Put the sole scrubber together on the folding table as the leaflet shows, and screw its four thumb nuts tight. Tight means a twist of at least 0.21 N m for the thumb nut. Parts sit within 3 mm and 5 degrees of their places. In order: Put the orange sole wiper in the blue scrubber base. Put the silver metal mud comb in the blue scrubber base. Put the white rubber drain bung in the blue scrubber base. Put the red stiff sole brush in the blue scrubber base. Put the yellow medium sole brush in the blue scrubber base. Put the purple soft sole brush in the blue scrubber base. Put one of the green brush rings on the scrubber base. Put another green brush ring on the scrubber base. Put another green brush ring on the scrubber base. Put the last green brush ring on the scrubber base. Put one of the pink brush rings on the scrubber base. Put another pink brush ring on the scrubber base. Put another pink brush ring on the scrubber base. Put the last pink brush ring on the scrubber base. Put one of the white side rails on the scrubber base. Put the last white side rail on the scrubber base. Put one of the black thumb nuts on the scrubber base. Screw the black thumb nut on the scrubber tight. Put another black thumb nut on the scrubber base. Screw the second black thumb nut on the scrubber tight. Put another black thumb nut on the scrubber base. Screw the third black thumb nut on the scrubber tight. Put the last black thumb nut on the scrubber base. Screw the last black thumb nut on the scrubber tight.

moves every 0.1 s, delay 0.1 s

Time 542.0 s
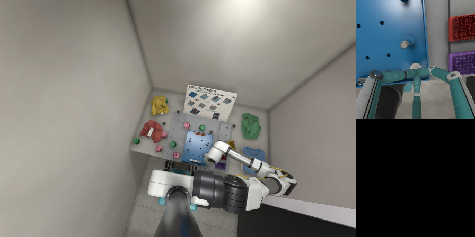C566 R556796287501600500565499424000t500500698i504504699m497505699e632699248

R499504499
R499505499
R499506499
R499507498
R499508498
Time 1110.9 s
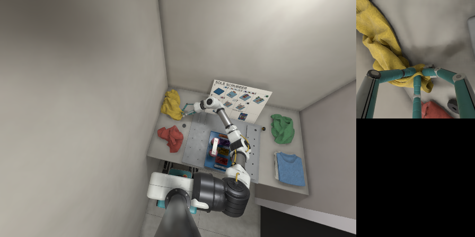C566 R509771385429570509524536410009t500494699i510516701m496507698e593714295

Ri518490496
Ri517493497
Ri511501501
Ri501510505
Ri488513505
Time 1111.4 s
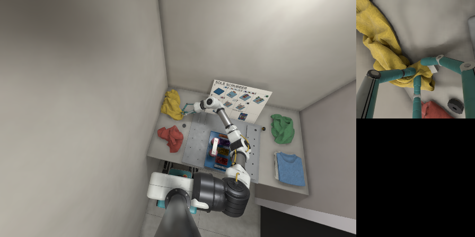C566 R509771385429570509524536410017t500494699i531502696m496507697e593714295

Ri488507503
Ri487501500
Ri487496498
Ri485495496
Ri488494495
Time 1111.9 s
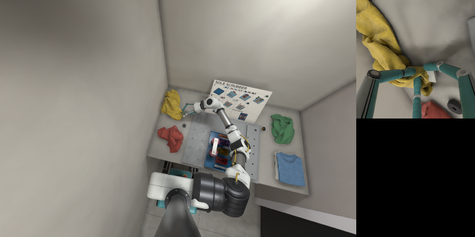C566 R509771385429570509524536410010t500494699i517511700m496507698e593714294

Ri494496496
Ri501499497
Ri508504500
Ri514509503
Ri516512505
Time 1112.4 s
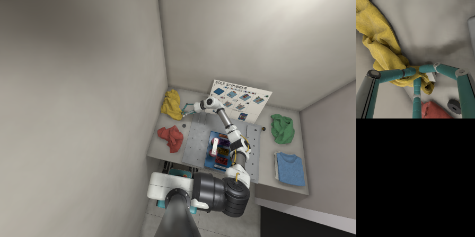C566 R509771385429570509524536410009t500494699i517509697m496507697e593714295

hold
Ri503505504
Ri492497501
Ri488494500
hold
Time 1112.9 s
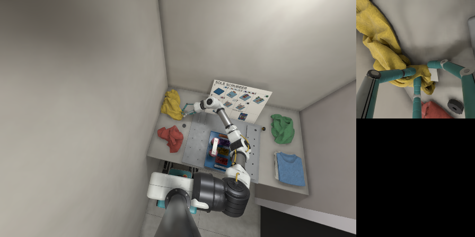C566 R509771385429570509524536410018t500494699i528517703m496507697e593714295

Ri492496500
Ri494498500
Ri493498500
Ri493497500
Ri493497500
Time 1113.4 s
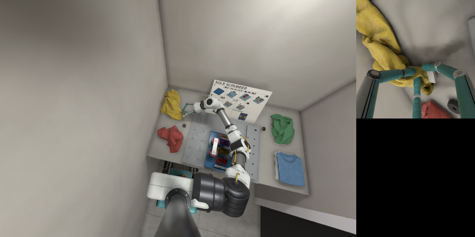C566 R509771385429570509524536410009t500494699i517511702m496507697e593714294

hold
Ri495499499
hold
hold
hold
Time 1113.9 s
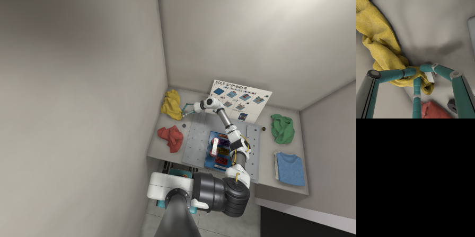C566 R509771385429570509524536410007t500494699i514508703m496507697e593714294

hold
hold
hold
hold
hold
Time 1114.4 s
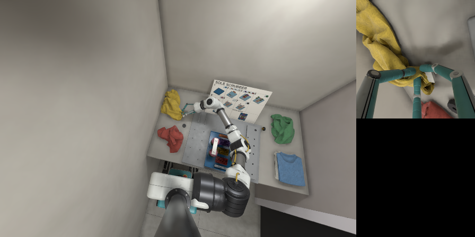C566 R509771385429570509524536410007t500494699i514508703m496507697e593714294

hold
hold
hold
hold
hold
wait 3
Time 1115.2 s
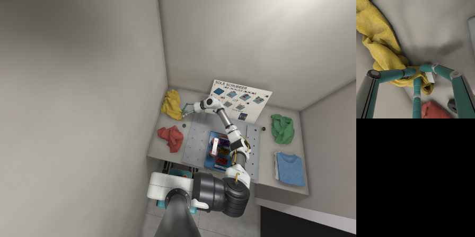C566 R509771385429570509524536410007t500494699i514508703m496507697e593714294

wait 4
R499497499
R499496499
R499494499
R498492499500502500500
R498491497500506500500
R497491495500511500500
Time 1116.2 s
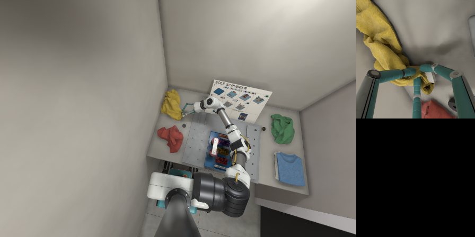C566 R509770385429570509524536410007t500494699i514508703m496507697e593714294

R497493494500514500500e512508480
R496494494500516500500
R497494495500516501500
R497494495500515501500
R497495495501512501500
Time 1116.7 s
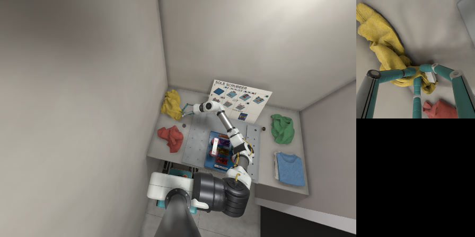C566 R508767384432570523505536407007t500494699i514508703m496507697e599717287

R497496495501510500500
R496497496500508500500
R497497497500506500500
hold
hold
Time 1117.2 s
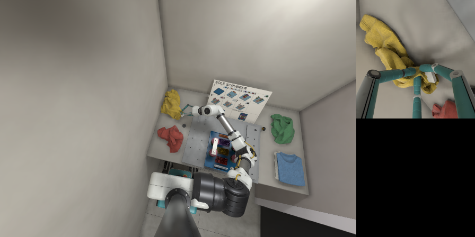C566 R508766383436570532493536407007t500494699i514508703m496507697e601717284

hold
R499499499
hold
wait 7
R501496498500501499500
R503492496499502498500
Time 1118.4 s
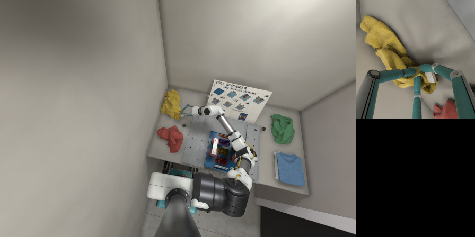C566 R508766383436570532492536407007t500494699i514508703m496507697e601717283

R506488493499504498500
R507485491498505497500
R510483489498505497500
R512481488498506496500
R514480486497506496500
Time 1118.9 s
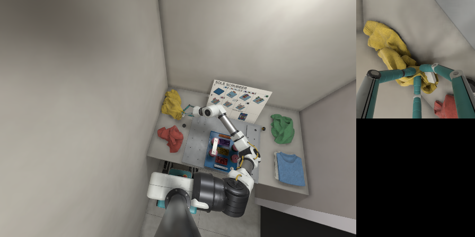C566 R511761381440572534489534407007t500494699i514508703m496507697e605715282

R515480485497506496500
R515483484497506495500
R515486484497507495500
R515490483496507495500
R515494481496507496500
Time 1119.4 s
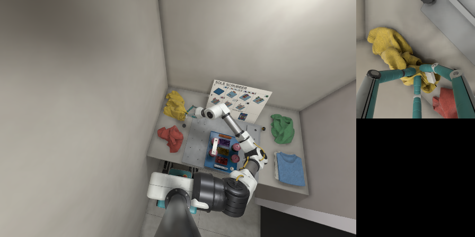C566 R519755374449578537481531407007t500494699i514508703m496507697e612710280

R515497480496506496500
R516499479496506496500
R515499479496507495500
R515499480496507495500
R515500480496507495500
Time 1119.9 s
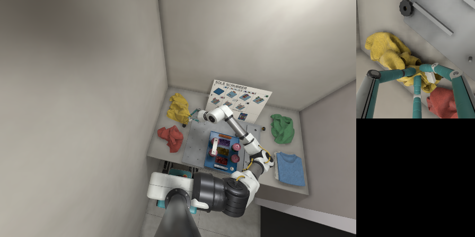C566 R526755366457583537474528408007t500494699i514508703m496507697e617707276

R516500480496506496500
R515502479496506496500
R514505479496506496500
R512508479497506496500
R511510480497506496500
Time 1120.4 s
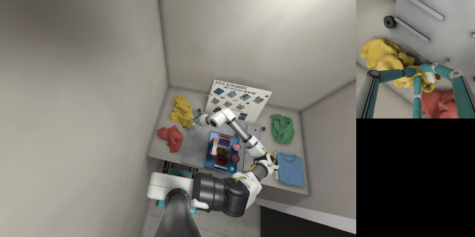C566 R532756359464586536468525409007t500494699i514508703m496507697e620705272

R509512482497505497500
R506512484497504498500
R504512487498503498500
R503509489498503498500
R502507491
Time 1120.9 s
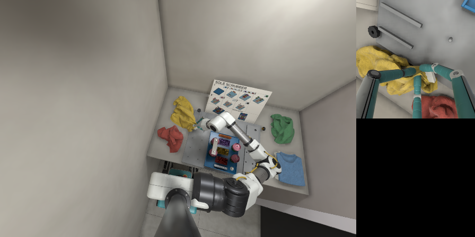C566 R536762352470589535463523410007t500494699i514508703m496507697e623705267

R501505493499502499500
hold
hold
hold
R499499499
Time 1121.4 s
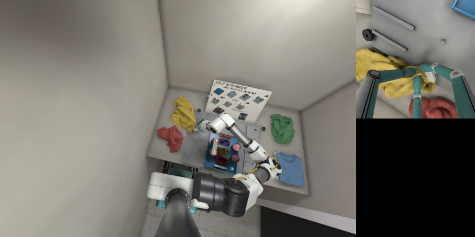C566 R537763350471589534461522410007t500494699i514508703m496507697e623705266

hold
hold
hold
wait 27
R499500499502500499500
R498502500504500499500
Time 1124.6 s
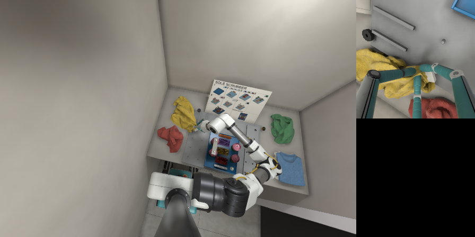C566 R537763350471589534461522410007t500494699i514508703m496507697e623705266

R497505500506499498500
R496506500507499497500
R496505500508499497500
R496504500507499497500
R497503500506499498500
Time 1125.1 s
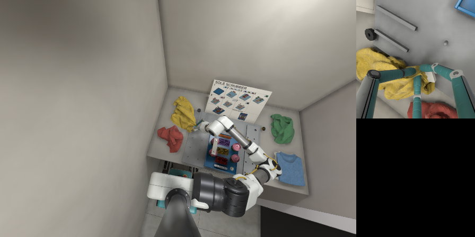C566 R537766351474587541463531412007t500494699i514508703m496507697e623707264

R497502500504499498500
hold
hold
hold
hold
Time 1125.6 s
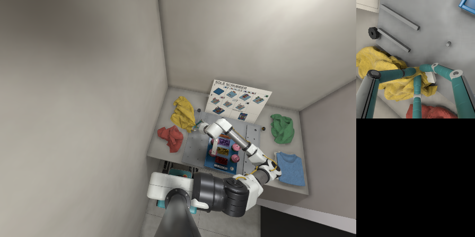C566 R536766352475586545465535413006t500494699i514508703m496506697e623707263

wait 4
R499500499
R498501499
R498502499
R498502500
R499503500
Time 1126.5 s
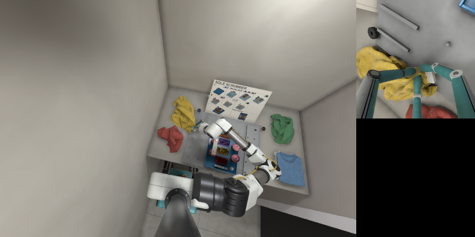C566 R536767352475586545465535413006t500494699i514508703m496506697e622707263

R499504499
R499505499
hold
R499504499
R498503498
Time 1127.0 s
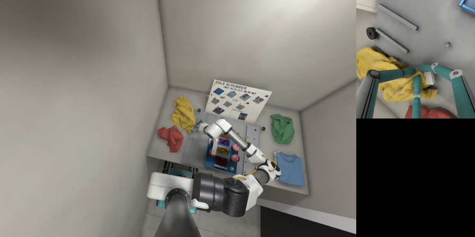C566 R536768352475586545465535413006t500494699i514507703m496505697e622708263

R498503498
R498503498
hold
hold
hold
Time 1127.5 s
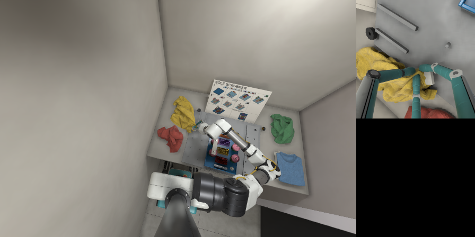C566 R536768352475586545465535413006t500493699i514507703m496504697e622708263

hold
hold
hold
hold
hold
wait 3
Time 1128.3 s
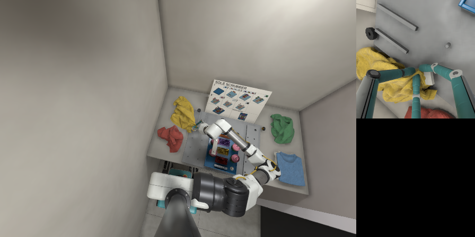C566 R536769352475586545465535413006t500493699i513507703m496504697e622708263

hold
hold
hold
hold
hold
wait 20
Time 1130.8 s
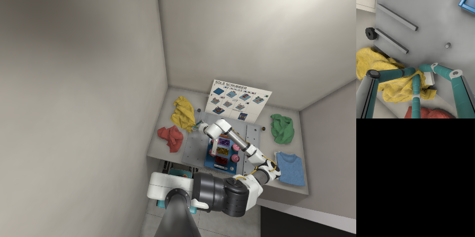C566 R536769352475586545465535413006t500493699i513507703m496504697e622708263

hold
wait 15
R498501498501500500500
R498502497502500500500
R498502497504500499500
R498503496505500499500
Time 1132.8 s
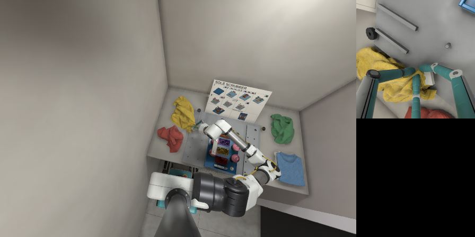C566 R536769352475585547465537414006t500493699i513507703m496504697e622708262

R498503496505501499500
R498503496505501499500
R499503496505500499500
R499503496504500499500
R498503497503500500500
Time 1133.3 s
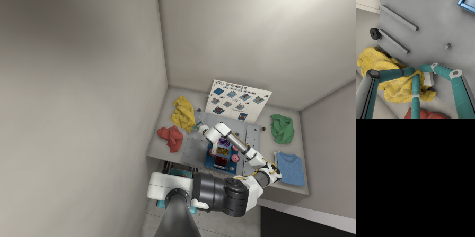C566 R536769352476581553465544417006t500492699i513507702m495503696e623709259

R498503497502500500500
hold
hold
hold
hold
hold
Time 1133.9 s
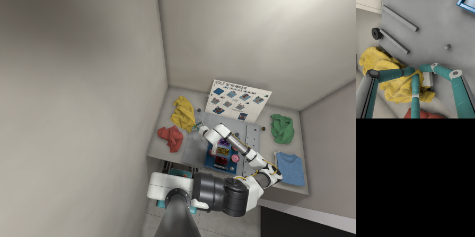C566 R536769352476580555465546418006t500492699i513507702m495503696e623709258

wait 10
R498501498
hold
hold
R499501499
hold
hold
R499501499
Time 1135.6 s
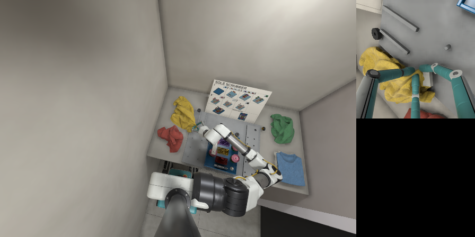C566 R536769352476580555465545418006t500492699i513507702m495503696e623709258

hold
R499502499
hold
R499503498
hold
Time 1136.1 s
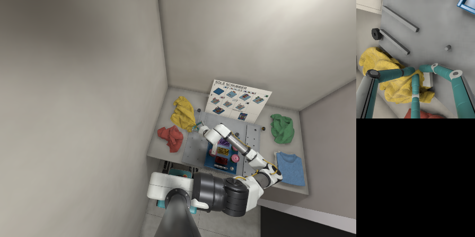C566 R536770352476580555465545418006t500492699i513508702m495503696e623709258

hold
hold
hold
R498502498500500498500
hold
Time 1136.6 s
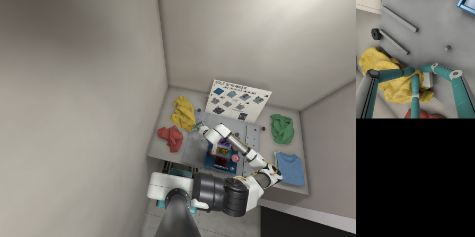C566 R537770352476580555465546418006t500492700i513508702m495502696e623709257

R498502499500500496500
R498503499499500495500
R497503499499500494500
R497503499499500493500
R497504498499500493500
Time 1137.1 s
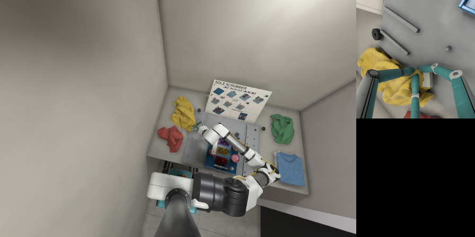C566 R537770353481581555468548418006t500492700i512508702m495502696e621710260

R497504498500500493500
R497504498500500493500
R497504499499500494500
R497505499499500494500
hold
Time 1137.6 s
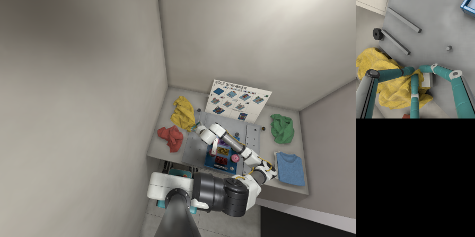C566 R536770353487583555472550418006t500491700i512507702m495501696e619713263

R498505498499500496500
hold
hold
hold
hold
